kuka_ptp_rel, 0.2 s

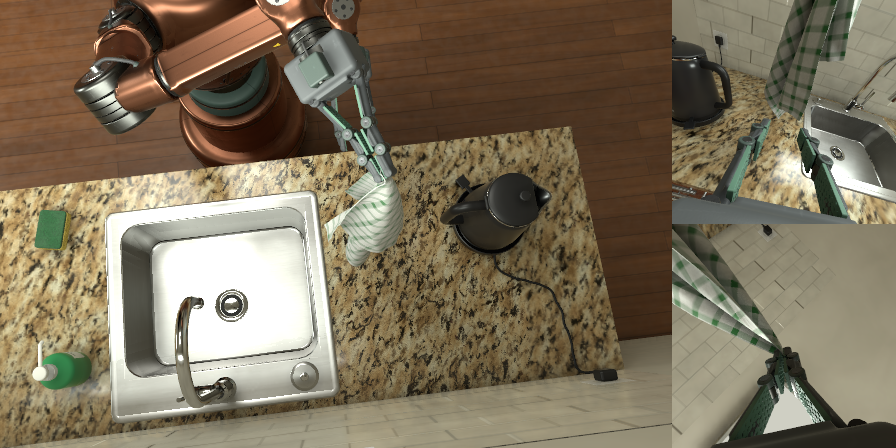R joints 139 59 -89 82 52 -82 -77, 764 -255 1542, 91 -39 -15, 40 75 52, 2. L joints 109 55 -83 126 41 -49 82, 633 -110 1127, 66 -60 -46, -67 -74 1, 50. Torso joints 285. Camera 852 -467 2238, -12 16 -98, 79 62 0

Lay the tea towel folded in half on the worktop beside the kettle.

R: PTP_REL {A1 0.58, A2 -3.86, A3 -1.74, A4 -4.66, A5 -0.29, A6 -3.47, A7 0.70}
R: GRIP(0.2)
L: PTP_REL {A1 0.52, A2 -0.21, A3 -0.15, A4 -0.20, A5 0.67, A6 -0.38, A7 0.10}
